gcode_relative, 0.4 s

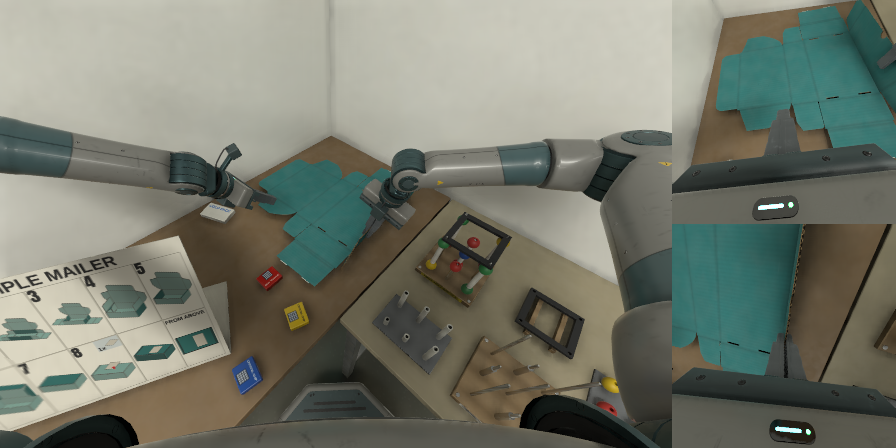R 572 -114 55, 14 21 -97, -65 -72 -25, 2. L 657 173 115, 48 -43 -77, -67 -75 0, 0. Base. Head -2 50. Camera 133 -2 623, 64 -2 -77, -4 -100 0

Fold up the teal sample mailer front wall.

T1 G91 G1 X10.6 Y-3.8 Z33.5 A2.7 B7.3 C0.5 S0.0
